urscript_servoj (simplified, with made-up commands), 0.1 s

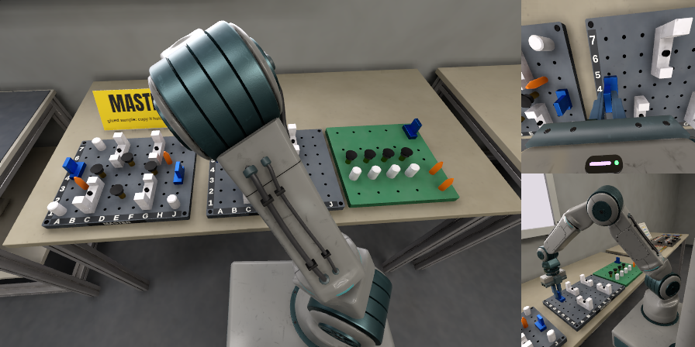R joints -62 31 -38 102 24 55 10, 479 273 106, -1 0 -100, 6 -100 0, 11. Torso joints 495. Base. Head -1 54. Camera -4 150 646, 58 -1 -81, -1 -100 0
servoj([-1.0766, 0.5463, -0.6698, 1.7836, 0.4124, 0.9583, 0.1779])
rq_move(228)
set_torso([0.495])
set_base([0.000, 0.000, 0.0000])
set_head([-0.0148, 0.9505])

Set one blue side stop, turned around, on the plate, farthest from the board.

servoj([-1.0629, 0.5784, -0.6465, 1.8012, 0.4445, 0.9091, 0.1633])
rq_move(254)
set_base([0.000, 0.000, 0.0001])
set_head([-0.0167, 0.9491])
